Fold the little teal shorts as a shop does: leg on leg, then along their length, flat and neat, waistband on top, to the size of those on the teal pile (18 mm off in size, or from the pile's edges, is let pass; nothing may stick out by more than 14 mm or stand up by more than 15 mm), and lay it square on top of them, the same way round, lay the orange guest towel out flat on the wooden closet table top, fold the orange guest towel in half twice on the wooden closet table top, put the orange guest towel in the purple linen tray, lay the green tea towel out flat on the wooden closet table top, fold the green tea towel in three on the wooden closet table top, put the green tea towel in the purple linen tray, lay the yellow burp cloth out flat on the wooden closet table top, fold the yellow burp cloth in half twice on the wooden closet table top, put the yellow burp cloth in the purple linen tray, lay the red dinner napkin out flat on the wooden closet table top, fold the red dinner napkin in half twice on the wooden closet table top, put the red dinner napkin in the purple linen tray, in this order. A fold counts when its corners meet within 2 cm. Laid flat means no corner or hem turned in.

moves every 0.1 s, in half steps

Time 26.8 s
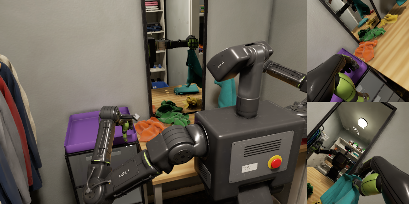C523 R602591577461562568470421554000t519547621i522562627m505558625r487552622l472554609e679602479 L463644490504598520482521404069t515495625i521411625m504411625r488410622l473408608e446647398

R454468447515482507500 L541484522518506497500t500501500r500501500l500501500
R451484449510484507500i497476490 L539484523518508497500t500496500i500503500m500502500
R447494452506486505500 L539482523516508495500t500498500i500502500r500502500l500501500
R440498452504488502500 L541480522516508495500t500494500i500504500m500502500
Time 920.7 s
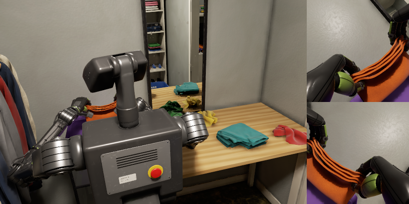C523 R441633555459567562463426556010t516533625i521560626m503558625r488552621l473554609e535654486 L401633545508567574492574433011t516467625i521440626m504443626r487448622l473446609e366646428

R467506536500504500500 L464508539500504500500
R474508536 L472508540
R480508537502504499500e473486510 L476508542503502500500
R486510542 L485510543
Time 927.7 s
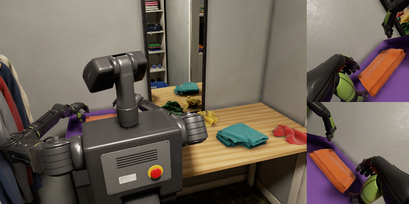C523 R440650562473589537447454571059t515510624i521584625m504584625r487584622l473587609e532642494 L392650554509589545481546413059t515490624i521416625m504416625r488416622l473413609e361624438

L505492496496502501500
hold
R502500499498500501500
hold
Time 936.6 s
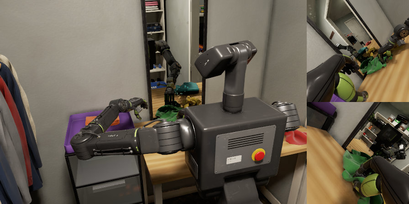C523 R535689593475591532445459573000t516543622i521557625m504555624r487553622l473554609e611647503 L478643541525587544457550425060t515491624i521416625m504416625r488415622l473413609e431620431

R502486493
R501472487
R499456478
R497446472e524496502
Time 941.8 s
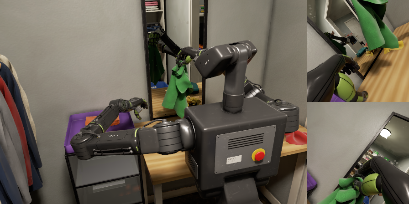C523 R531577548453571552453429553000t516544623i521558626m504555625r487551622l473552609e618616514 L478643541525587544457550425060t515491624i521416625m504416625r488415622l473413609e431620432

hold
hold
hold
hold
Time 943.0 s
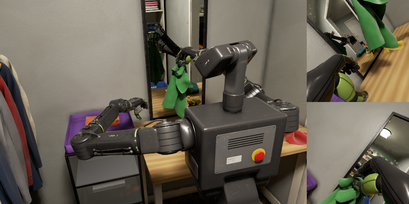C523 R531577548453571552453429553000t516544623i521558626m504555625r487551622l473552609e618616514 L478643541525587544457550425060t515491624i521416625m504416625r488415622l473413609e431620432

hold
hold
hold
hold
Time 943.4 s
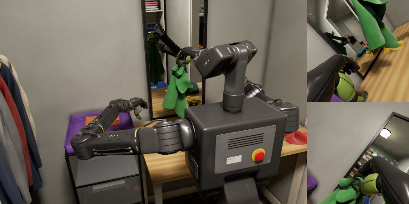C523 R531577548453571552453429553000t516544623i521558626m504555625r487551622l473552609e618616514 L478643541525587544457550425060t515491624i521416625m504416625r488415622l473413609e431620432

hold
hold
hold
R502492496 L510498493505500506500
R502484496 L518500487509500513500
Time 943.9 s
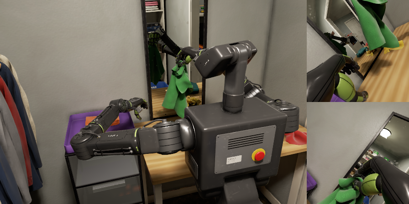C523 R531577548453571552453429553000t516544623i521558626m504555625r487551622l473552609e618616514 L478643541523586545456550425060t515491624i521416625m504416625r488415622l473413609e431620431

R502474496 L526502481516500518500
R503470498 L533502478519500523500
R503468498 L538502474521498525500
R503468498 L539500476523498525500
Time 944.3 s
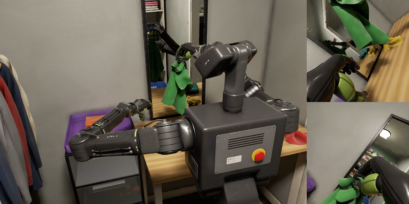C523 R531572548453571552453429553000t516544623i521558626m504555625r487551622l473552609e617611515 L484643537510583556449552432060t515491624i521416625m504416625r488415622l473413609e430620428

R503468498 L537500480523500525500e504518495
R503470498 L539500482522500526500e506524501
R503472498 L537500483522498526500
R502474499 L537502486523498525500
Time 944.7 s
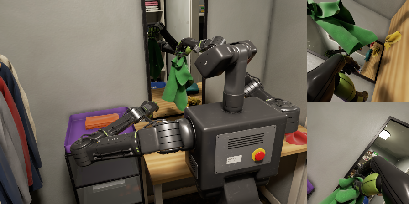C523 R531566547453571552453430553000t516544623i521558626m504555625r487551622l473552609e615607515 L491644533495573568439552440060t515491624i521416625m504416625r488415622l473413609e431626427

R503470498 L536500488523498525500
R502474496 L536502488522498526500
R502476496 L537502490522498526500
R503476498 L537502490522500526500
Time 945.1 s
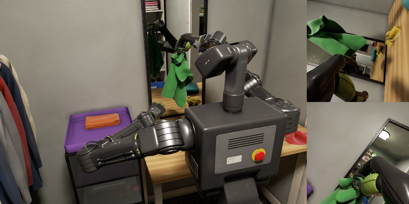C523 R531560547453571552453429553000t516544623i521558626m504555625r487551622l473552609e613603515 L498644532481558579431549447060t515491624i521416625m504416625r488415622l473413609e435635430

R504476499 L539502492523500525500
R503478498 L539502492523498525500
R503482498 L540502493522498526500
R503482498 L540502493522498526500
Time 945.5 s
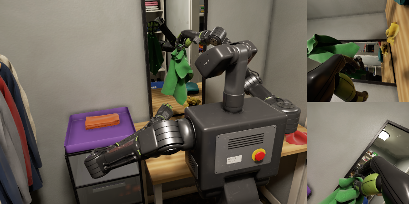C523 R531556547453571552453429553000t516544623i521558626m504555625r487551622l473552609e612599515 L506644531471540587422543454060t515491624i521416625m504416625r488415622l473413609e440644432

R503482498 L538502494522498526500
R502484499 L536502496523500525500
R503486498 L536502496523500525500e527530513
R503486498 L538500497522498526500
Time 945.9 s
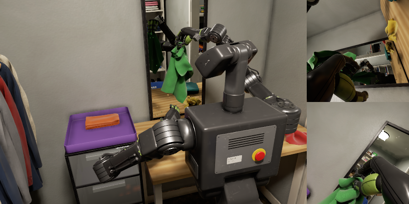C523 R531553548453571552453429553000t516544623i521558626m504555625r487551622l473552609e611597515 L513644530465519592415535460060t515491624i521416625m504416625r488415622l473413609e446652435

R503486498 L539498499522498526500
R503488498 L540498503522498526500
R503488498 L538500507523498525500
R500488497 L537500510522500523500
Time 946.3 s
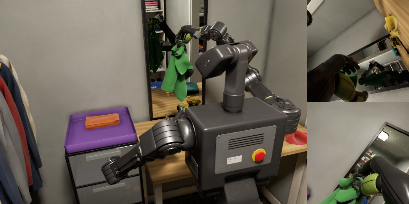C523 R531551548452571552453429553000t516544623i521558626m504555625r487551622l473552609e611595514 L521643531462496592410524464060t515491624i521416625m504416625r488415622l473413609e453658438

R500488497 L538498512521500525500
R502488496 L539494513522498526500
R503490498 L541494515522498526500
R503490498 L541496515522500526500
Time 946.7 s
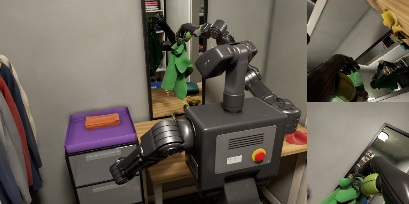C523 R531549547453571552453429553000t516544623i521558626m504555625r487551622l473552609e610593514 L530642535464472589407511466060t515491624i521416625m504416625r488415622l473413609e462663444

R502490496 L540494518523500525500e526502528
R500492497 L539494519523500525500
R500494497 L538492522521500525500
L537492523519498523500
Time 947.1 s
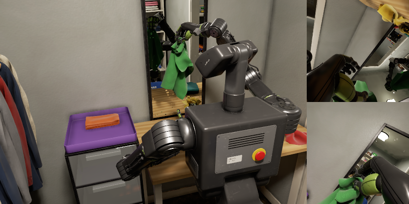C523 R531548547452571552453429553000t516544623i521558626m504555625r487551622l473552609e610592514 L538640539470454583406500466060t515491624i521416625m504416625r488415622l473413609e466663449

R502496496 L530490520517498520500
L522494513513500515500
L512496506
R500496497
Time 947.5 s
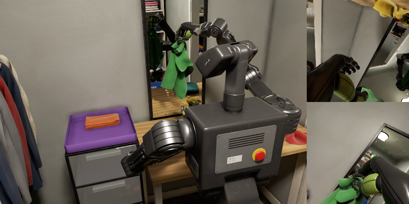C523 R531548547452571552453429553000t516544623i521558626m504555625r487551622l473552609e610592514 L543639542475443578407493465060t515491624i521416625m504416625r488415622l473413609e470663453

hold
hold
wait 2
L499498498
L497498500
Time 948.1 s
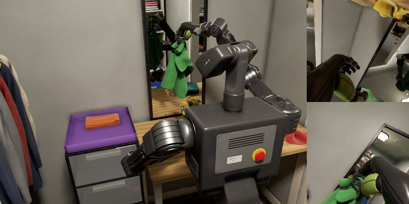C523 R531548547452571552453429553000t516544623i521558626m504555625r487551622l473552609e610592514 L543639542475443578406493465060t515491624i521416625m504416625r488415622l473413609e470663453

hold
L499498498501500502500
hold
hold
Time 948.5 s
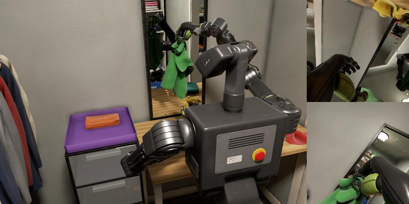C523 R531548547452571552453429553000t516544623i521558626m504555625r487551622l473552609e610592514 L542639542475442578406493465060t515491624i521416625m504416625r488415622l473413609e469662453

hold
hold
R502494496500504500500e506488498 L499492498504496505500
R502488496500510500500e509476496 L498488501507492510500
R502482496500514500500e508466494 L495484504513486515500
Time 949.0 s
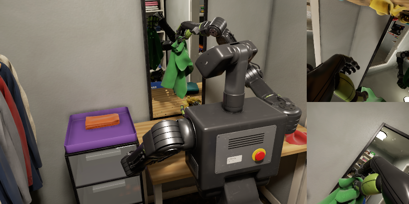C523 R531546547455571554455429555000t516544623i521558626m504555625r487551622l473552609e611590514 L542637543475439575408490461060t515491624i521416625m504416625r488415622l473413609e469662453

R499480496500518500500e499466491 L494482505517482520500
R498480497502518499500 L494482505517480523500
R498482497502518499500 L494480505518482524500
R498478497500520500500 L492478506519482523500
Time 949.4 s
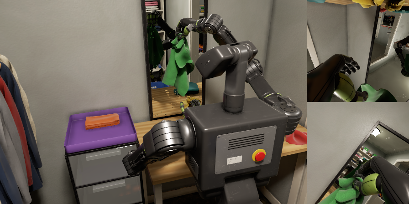C523 R531542548463571560463429560000t516544623i521558626m504555625r487551622l473552609e609583512 L540633544477425562417481447060t515491624i521416625m504416625r488415622l473413609e471662455

R498478497500520500500 L493480508518480521500
R498478497500520500500 L495480506518480521500
R499480496500520500500 L494480505519482523500
R498478494503520500500 L492480506519482523500e501486514
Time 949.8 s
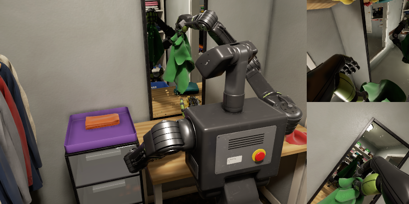C523 R531538548472571565473430566000t516544623i521558626m504555625r487551622l473552609e605576509 L539629545483414548429477433060t515491624i521416625m504416625r488415622l473413609e472661458

R498478494502518499500 L492482506517482523500e501486514
R499482496500516500500 L495484504513484518500
R502488496500512500500 L498488501509490513500
R502492496 L500492500505494506500
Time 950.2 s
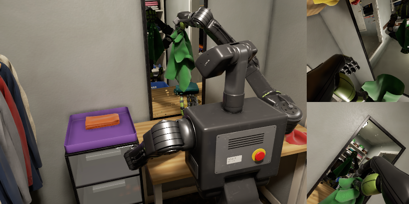C523 R531535547479571568479429568000t516544623i521558626m504555625r487551622l473552609e601571507 L538626545489408539439475424060t515491624i521416625m504416625r488415622l473413609e472659460

hold
hold
hold
hold
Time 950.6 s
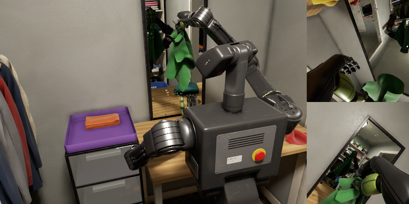C523 R531535547479571568479429568000t516544623i521558626m504555625r487551622l473552609e601571506 L538626546489408539440475424060t515491624i521416625m504416625r488415622l473413609e473659460

hold
hold
hold
hold
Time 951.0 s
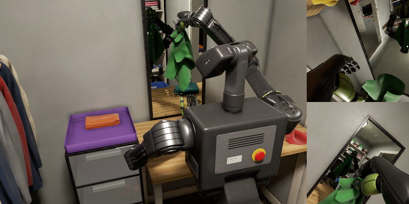C523 R531535547479571568479429568000t516544623i521558626m504555625r487551622l473552609e601571506 L538626545489408539440475424060t515491624i521416625m504416625r488415622l473413609e473659460

hold
hold
hold
hold
hold
